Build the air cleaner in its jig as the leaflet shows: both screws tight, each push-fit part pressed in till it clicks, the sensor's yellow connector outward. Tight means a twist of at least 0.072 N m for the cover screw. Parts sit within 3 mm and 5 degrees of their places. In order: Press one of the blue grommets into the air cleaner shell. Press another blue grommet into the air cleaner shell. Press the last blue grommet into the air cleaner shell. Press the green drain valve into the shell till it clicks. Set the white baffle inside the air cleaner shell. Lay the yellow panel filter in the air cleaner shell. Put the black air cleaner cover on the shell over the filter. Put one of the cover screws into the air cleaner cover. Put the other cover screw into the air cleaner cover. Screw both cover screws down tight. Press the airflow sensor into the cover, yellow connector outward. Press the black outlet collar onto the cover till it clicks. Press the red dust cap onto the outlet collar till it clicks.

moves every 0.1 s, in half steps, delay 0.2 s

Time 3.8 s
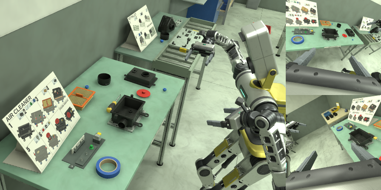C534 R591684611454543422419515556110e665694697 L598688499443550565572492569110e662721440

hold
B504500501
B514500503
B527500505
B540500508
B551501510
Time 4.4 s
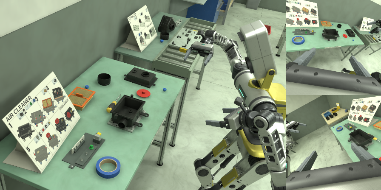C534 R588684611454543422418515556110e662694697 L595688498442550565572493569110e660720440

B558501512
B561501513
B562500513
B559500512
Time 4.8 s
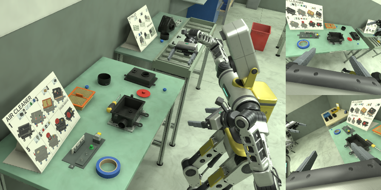C534 R563684607457543421417515553110e638694695 L574688495441550563569492572110e643721439

B553501511
B545501509
B534500507
B520500504
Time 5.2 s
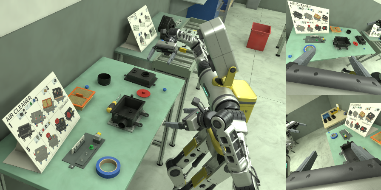C534 R537684602460543419415515550110e607694693 L551688490438550561567492574110e622721437

B507500502
hold
hold
hold
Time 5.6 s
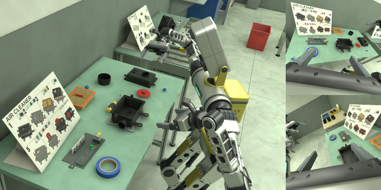C534 R529684600461543419414515549110e595694691 L545688489438550560566492575110e614720436

hold
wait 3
L498502498
L491502498502498498500
L487504496505496495500e494500499
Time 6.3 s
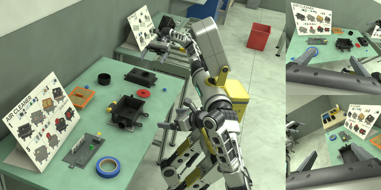C534 R529684600460543419414515549110e595694691 L545688489438550560566492575110e614720436

L483506495507494493500e488504500
L477510494507494493500e488504500
L472512493506492491500e488502500
L468516492508490488500e484502501
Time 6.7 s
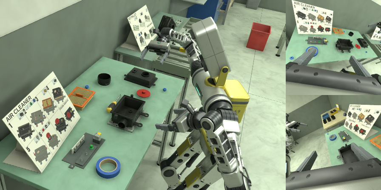C534 R529684600461543419414515549110e595694691 L543689488438550560564488576110e613721436

L464518491510490486500e482502501
L459522489510488486500e482502501
L457526490509486484500e478500502
L454530493509486482500e478500500
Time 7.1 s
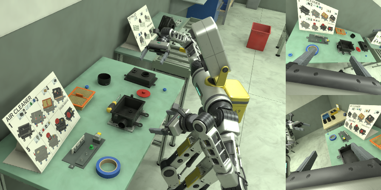C534 R529684600460543419414515549110e595693691 L536692487439552559557478579110e610721436

L449536491507484482500e476498501
L449540491506482480500e476498501
L449544491504482479500e474496501
L448548492502482479500e476494501
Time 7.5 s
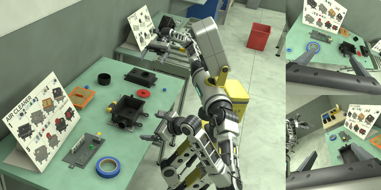C534 R529684600460543419414515549110e595694691 L526699485439557556545466583110e605721436

L447552490502480479500
L451556489500478480500
L453560487498478480500e476490503
L454562484496478478500e478484500
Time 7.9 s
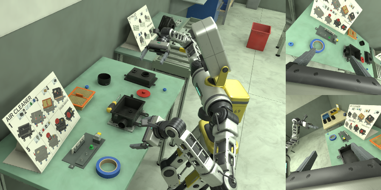C534 R529684600460543419414515549110e595694691 L514709483442565549527458587110e599719436

L458562482492476481500e478482500
L461562479490476481500e476486503
L466560474489476484500e478484502
L470558471487478484500e478482502
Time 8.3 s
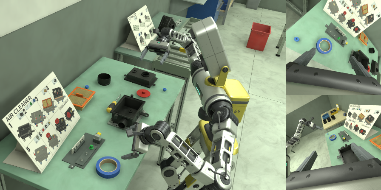C534 R529684600460543419414515549110e595694691 L504723480446575537505458591110e593717437

L475556466485478487500e480482502
L479554463484478489500e484480501
L482550461484478489500e486480501
L484542460482478491500e482484503
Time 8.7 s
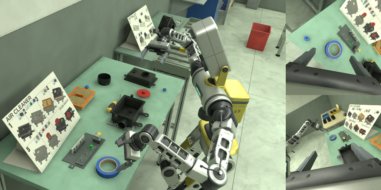C534 R529684600460543419414515549110e595694691 L497736473450584521484468593110e588713438

L488538460482480493500e486486503
L490534457484482493500e486484503
L492528457485484495500e488486502
L494524460485486497500e490486502
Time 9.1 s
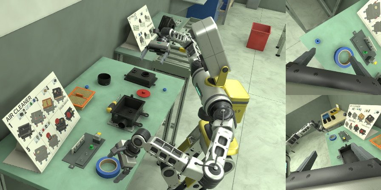C534 R529684600460543419414515549110e595694691 L494746465455589502468482593110e585710438

L497520464485488497500e494488501
L499514465487490498500e494490501
L501512471489490498500e496492501
L500510478492492500500e496492501
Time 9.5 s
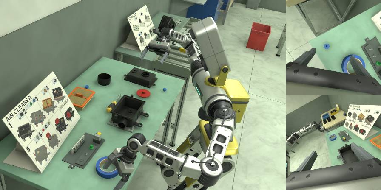C534 R529684600460543419414515549110e595693691 L492751456458590487457493590110e583707438

L499506484494496499500e496494501
L500502490496498501500e498496500
Le500498500
hold
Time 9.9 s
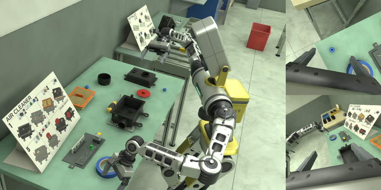C534 R529684600461543419414515549110e596693691 L492753451460589479452499588110e582705439

L500502500
hold
L500500498500500498460
L500508498500500498460
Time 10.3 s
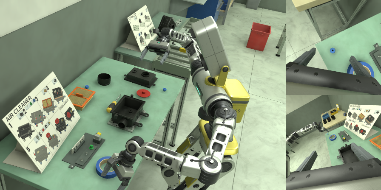C534 R529684600461543419414515549110e596693691 L492754450460589478452500588110e582705438

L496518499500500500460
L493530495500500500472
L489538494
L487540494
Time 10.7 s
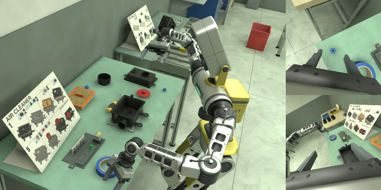C534 R529684600460543419414515549110e596693691 L492755450460589478452500588064e582705439

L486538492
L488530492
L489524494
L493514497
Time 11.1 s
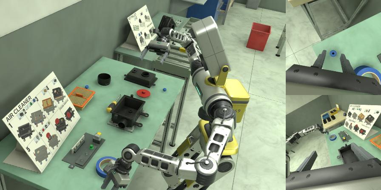C534 R529684600460543419414515549110e596693691 L489764448461589478452500588046e580708440

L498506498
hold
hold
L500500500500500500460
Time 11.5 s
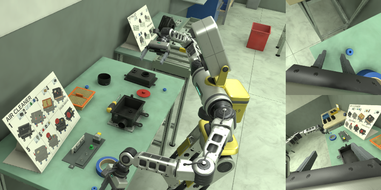C534 R529684600460543419414515549110e596693691 L488767448461589478452500588046e579710441

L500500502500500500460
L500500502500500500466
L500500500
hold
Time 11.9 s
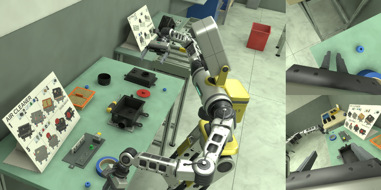C534 R529684600461543419414515549110e596693691 L488767447460589478452500588004e579710441

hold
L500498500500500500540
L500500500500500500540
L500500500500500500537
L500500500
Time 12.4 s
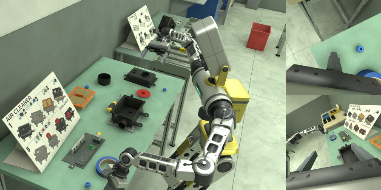C534 R529684600461543419414515549110e596693691 L488767447461589478452500588010e579710441

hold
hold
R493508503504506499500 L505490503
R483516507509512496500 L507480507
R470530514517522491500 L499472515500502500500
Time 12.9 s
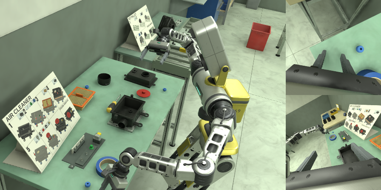C534 R529684600461543419414515549110e596693691 L488767447461589478452500588047e579710441

R456542523522534488500 L486470525500506500500
R443554529527544483500 L464478535500512500500
R437560532528550478500 L443488543500516500500
R433562535528552476500 L437496545500516500500
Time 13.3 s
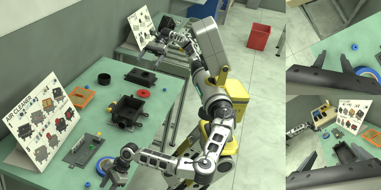C534 R523691603451554432424513564110e590694691 L487762451460589479454500589047e578708441

R436564537528552474500 L443498542500514500500e448498535
R440562536525552471500 L459496530500512500500e462494526
R444560535522552467500 L473496519500508500500
R451554530519548470500 L487498509
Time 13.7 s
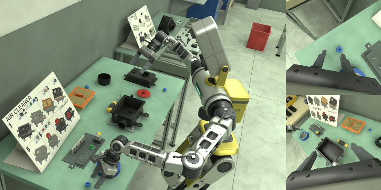C534 R509704611443574465456508589110e571698686 L475760460458589484464500593047e567709448

R460548524513540473500
R473534517508528480500
R484520511506516489500
R493508505503508495500
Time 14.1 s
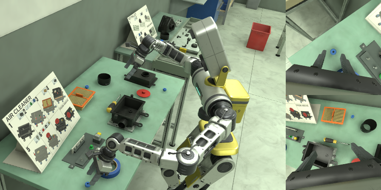C534 R498716618455589494490502600110e555700677 L472760463458589485467500595047e564708450

hold
hold
L496508501
L492518500
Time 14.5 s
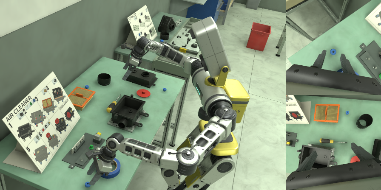C534 R496718619459591500499500600110e552700674 L472760463458589485467500594047e564708450

L487528496
L487530494500500502500
L487526496
L491518498
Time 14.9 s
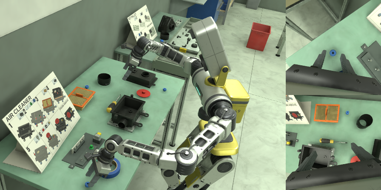C534 R496718619459591500498500600110e552700674 L470763462458589485467500594047e563710452

L496510499
hold
hold
L500500500500500500460
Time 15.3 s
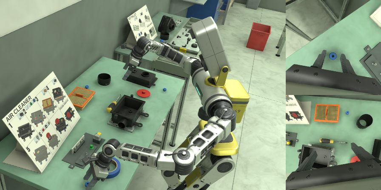C534 R496718619459591500498500600110e552700674 L468767462457589485467500595047e562711453

L500500500500500500460
L500500500500500500474
hold
hold
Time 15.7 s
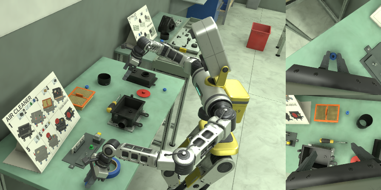C534 R496718619459591500498500600110e552700674 L468767462457589485467500595022e561711453

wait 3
R503510495500496500485 L500486500
R508522490500490500460 L501472504500502500500
R517540482500482500460 L512458520500506500500
R522558475500476500460 L526452540500510500500
